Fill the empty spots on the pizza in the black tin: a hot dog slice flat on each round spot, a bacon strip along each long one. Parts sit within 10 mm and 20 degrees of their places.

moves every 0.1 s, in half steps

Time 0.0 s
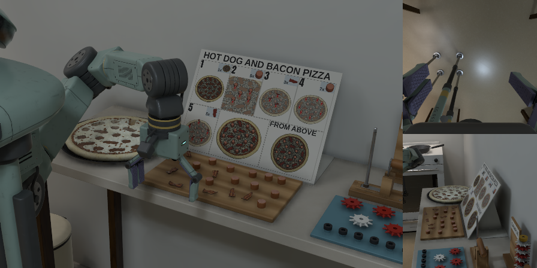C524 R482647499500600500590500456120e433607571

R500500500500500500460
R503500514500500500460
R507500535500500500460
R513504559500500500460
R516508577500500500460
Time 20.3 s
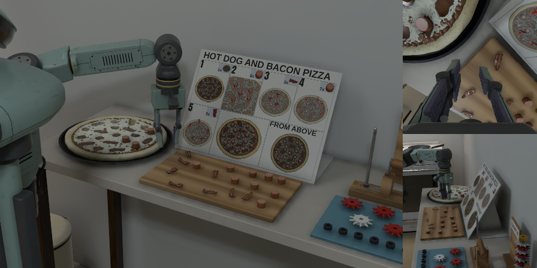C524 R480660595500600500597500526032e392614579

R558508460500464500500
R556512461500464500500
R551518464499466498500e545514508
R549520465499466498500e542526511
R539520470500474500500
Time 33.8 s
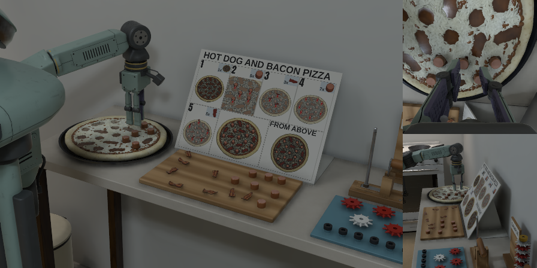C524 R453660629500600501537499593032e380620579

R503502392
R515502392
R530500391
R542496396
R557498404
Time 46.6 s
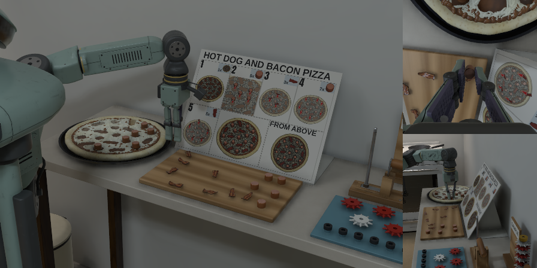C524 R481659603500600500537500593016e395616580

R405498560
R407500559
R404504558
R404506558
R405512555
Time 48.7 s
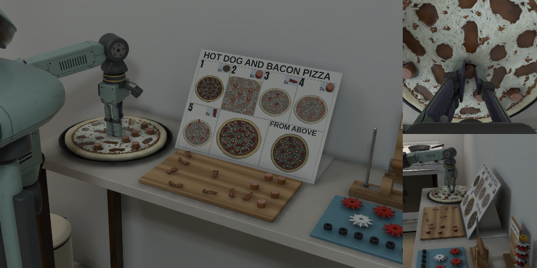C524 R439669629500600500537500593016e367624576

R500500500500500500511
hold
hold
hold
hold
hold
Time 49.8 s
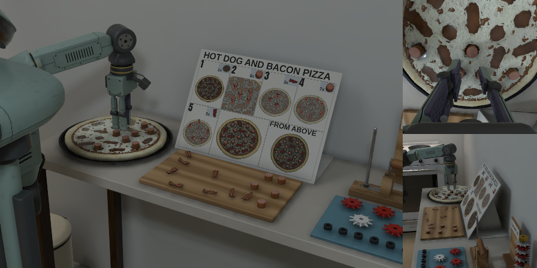C524 R445662625500600500538500593030e371620576

R591494449500506500500
R591498445500506500500
R591496445500508500500
R594496443499508498500
R598498441499506498500
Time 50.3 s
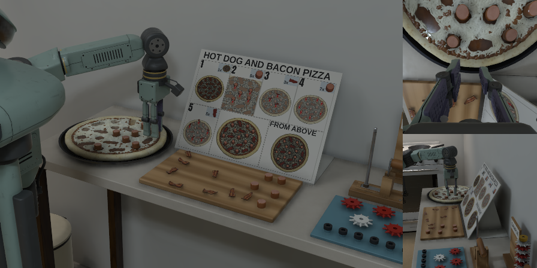C524 R471660609500600500544500590032e386618580

R600502442500506500500
R601502446500508500500
R601500448499508498500
R600498444499506498500
R599498440500506500500
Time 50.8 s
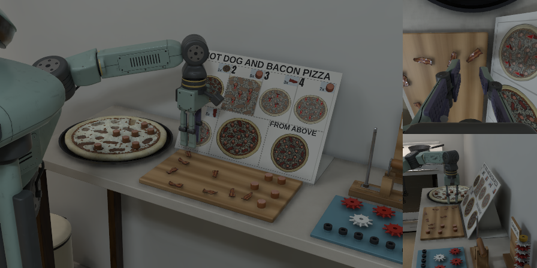C524 R498660595499600499549501587032e408616581

R598502441502506499500
R601504444501506497500
R601502446499506498500
R602500445500508500500
R599500447502508499500
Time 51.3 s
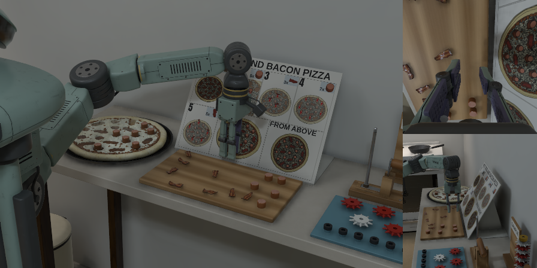C524 R524661580499600499555501584032e433617576

R596506446501508497500
R590514447501506497500
R576522455502506499500
R560522463
R540516477
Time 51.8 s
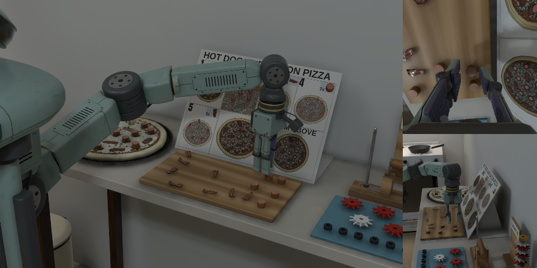C524 R544665568499600500559501581032e454620565

R518506491499502498500
R504502500
hold
hold
R498516501
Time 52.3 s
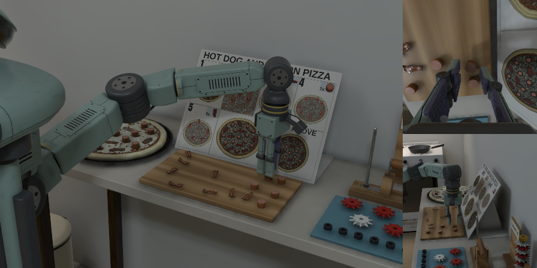C524 R545665567500600499559501580032e456621564

R498528501500500500482
R499528503
R501514502
R501504502
hold
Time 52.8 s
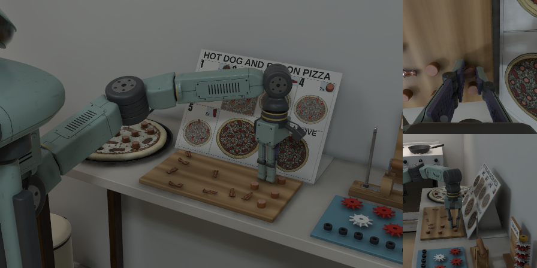C524 R545670568500600499559501580017e456623565

hold
hold
R498476501502500499497
R489452506
R458444518
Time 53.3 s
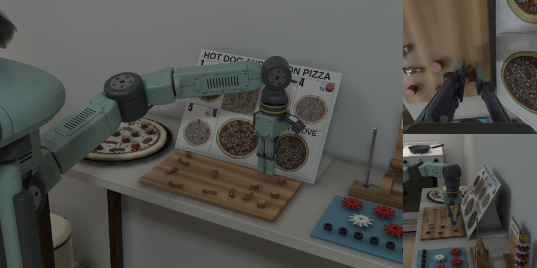C524 R543664568500600500559500580016e455620565

R424460532
R408480540
R405496544
R403504547
R403504547
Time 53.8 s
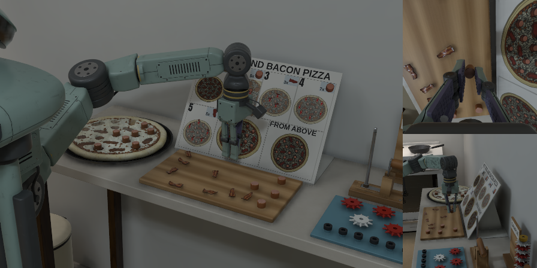C524 R520660580501600501559499580016e433616576

R400502547
R397500546
R399500545
R402500546
R400498547
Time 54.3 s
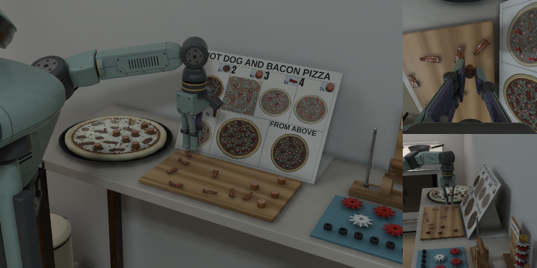C524 R493660592501600500559499580016e407616581

R400494547
R398494548
R400494547
R402498546
R399502549
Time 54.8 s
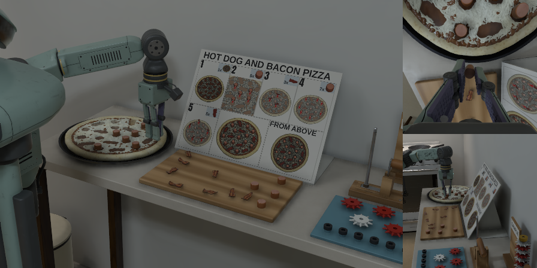C524 R467659604501600500560499580016e384618580

R399502549
R400502547
R401502544
R401502544
R403508543
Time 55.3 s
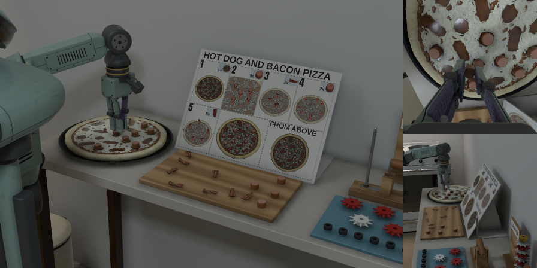C524 R441660616501600500560500580016e366621574

R409516537
R427520530
R449518523
R474510511
hold
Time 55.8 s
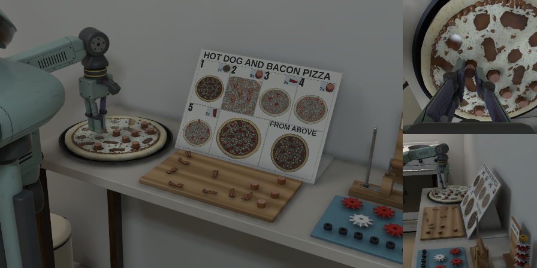C524 R427664622500600500559500580016e356625570

R500500500
hold
R500502500
R500514500
R501526502
R501528502
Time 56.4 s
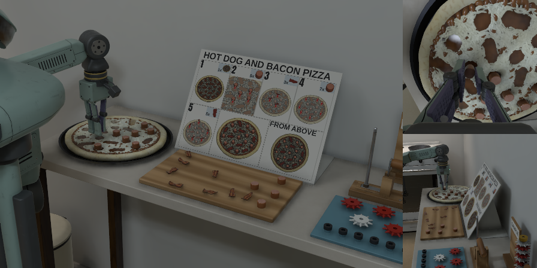C524 R427666622500600500559500580016e356626570

R500520500
R500510500
hold
hold
R500502500500500500511
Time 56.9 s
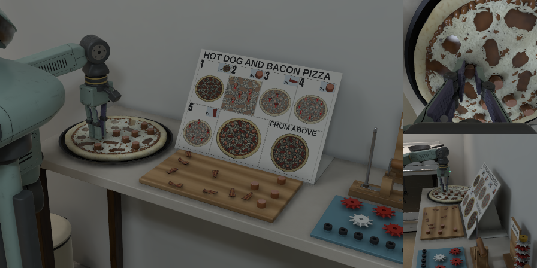C524 R427669622500600500559500580016e355628571

hold
hold
hold
hold
hold
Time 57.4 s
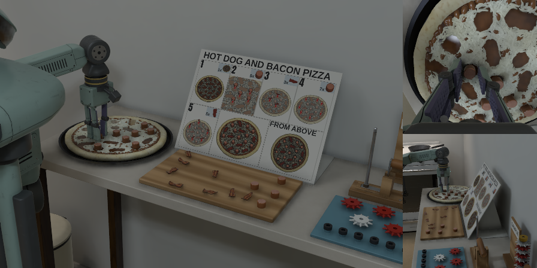C524 R427669622500600500559500580027e355628571

R504488498
R509466495500502500500
R530454484500508500505
R563460464500518500500
R590478447498524501500
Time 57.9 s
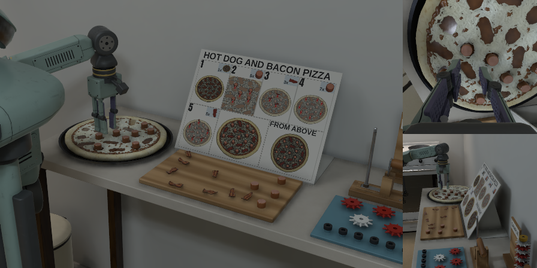C524 R436661617500600500566500575032e360624572

R599494443498524501500
R598500441500524500500
R593500441500524500500
R595498440500526500500
R593500441499526498500
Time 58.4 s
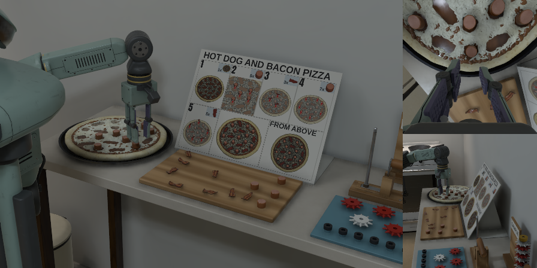C524 R461660602499600500581501558032e375621578

R595500440499526498500
R596500442500524500500
R599500440500524500500
R602500436499524498500
R603496438499524498500
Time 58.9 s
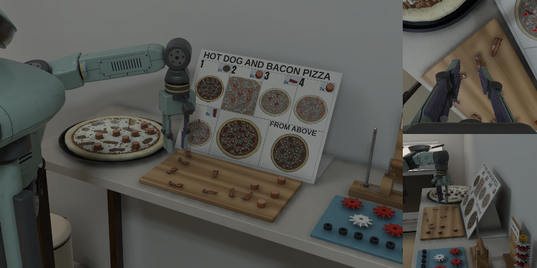C524 R487660585499600500592501539032e397620582

R602494441501524497500
R602496441501524497500
R600500442500526500500
R600504442500526500500
R599508440499524498500
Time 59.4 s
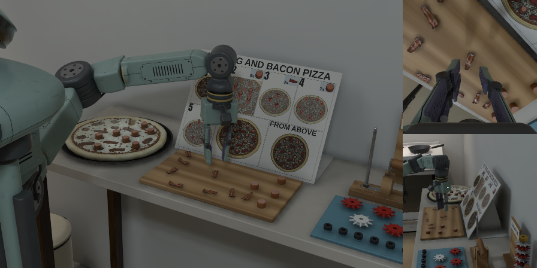C524 R511660572499600500598501519032e424619579

R598514441501524497500
R592522444501524497500
R584524448501522497500
R563522462500516500500
R540514477500510500500
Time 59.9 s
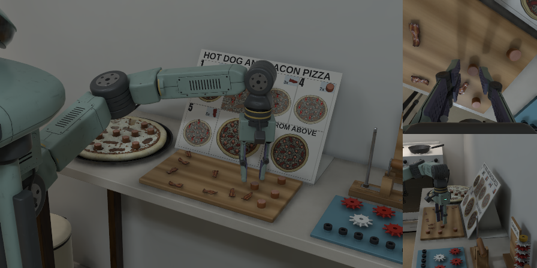C524 R535665557499600500600501499032e446622571

R516506492
hold
R500500500501500497500
R500500500
hold
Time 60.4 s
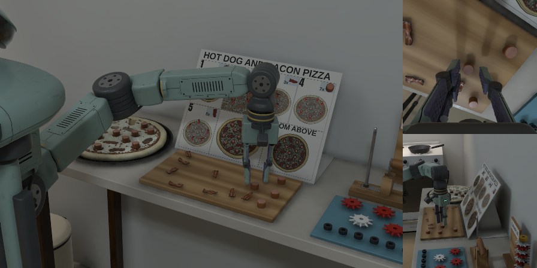C524 R536666556500600500600500498032e448622570

R498508501
R497522499
R497528499500500500482
R500520500
R500510500
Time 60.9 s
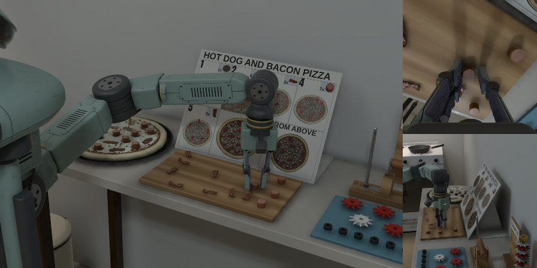C524 R535670556500600500600500498022e447624572

R500502500
hold
hold
hold
hold
hold
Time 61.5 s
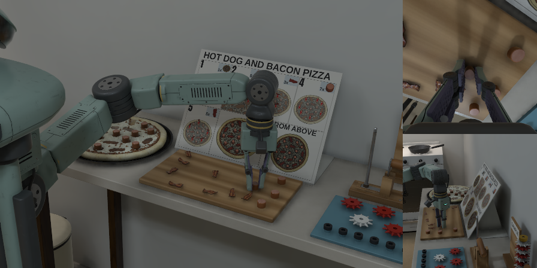C524 R535670556500600500600500498016e447624572

R498474501
R492450506
R464444531
R436460555
R421476572
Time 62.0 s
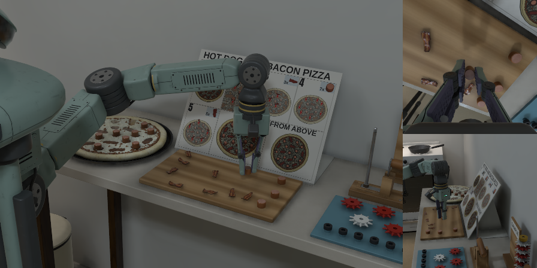C524 R528661562500600500600500498016e441620574

R420492575
R420500575
R421502572
R418502571
R417502569
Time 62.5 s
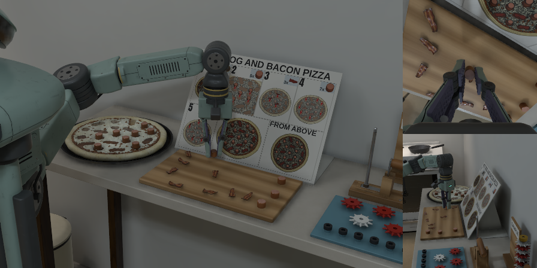C524 R507660581501600500600499498016e419621581

R415500570
R419500568
R417500569
R414500573
R413502576
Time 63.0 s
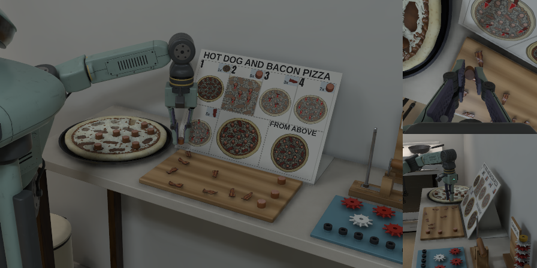C524 R485660600500600500600500498016e399623583

R414504573e437494493
R415502570e440478485
R412498570e444482485
R411496570
R415498566
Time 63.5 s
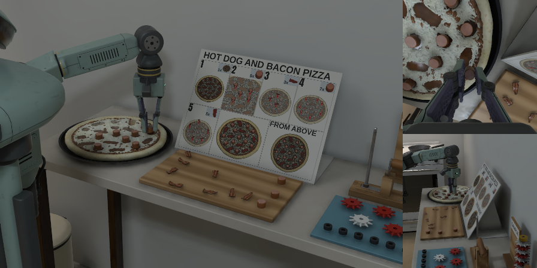C524 R463660619500600500600500498016e384621580

R415502570
R420506570
R421514572
R423520568
R441518554
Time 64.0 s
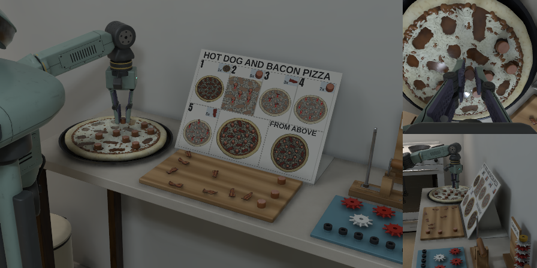C524 R441663637500600499600500498016e376624579

R460514540
R480510522
hold
hold
hold
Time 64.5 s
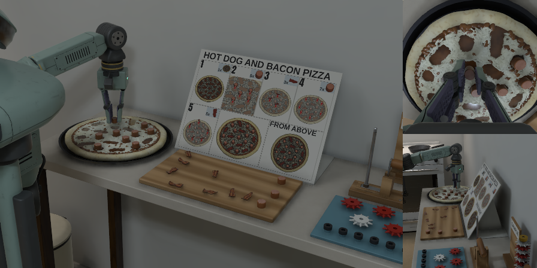C524 R436665643500600500600500498016e375626579

hold
R502512499
R502524499
R500526500
R500516500
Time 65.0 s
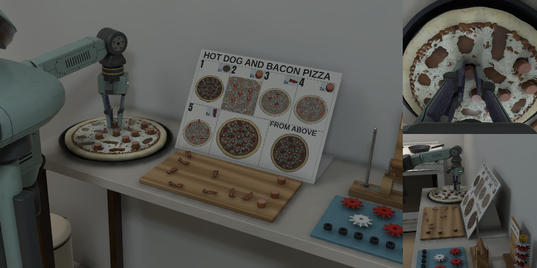C524 R436669643500600500600500498016e374627579

hold
R500502500
hold
hold
R499500498500500500511
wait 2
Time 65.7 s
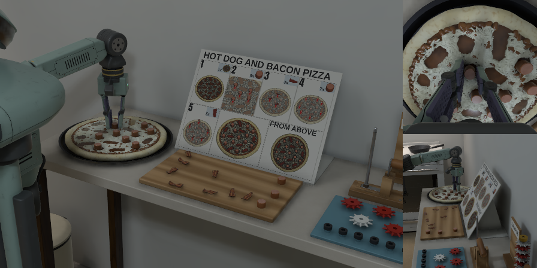C524 R436669642500600500600500498024e374628579

hold
R504486498
R507460492
R528452476500500500505
R559464453
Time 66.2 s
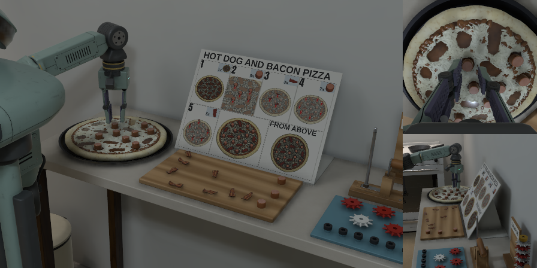C524 R438663640500600500600500498027e375625579

R586482436
R593492432
R595498431
R594502434
R595502436
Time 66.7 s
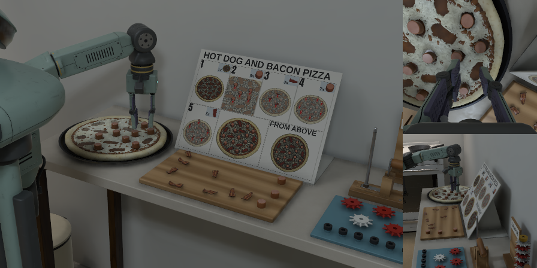C524 R461661623500600500600500498032e384622581

R594500434
R589498434
R596500428
R599502431
R600502433
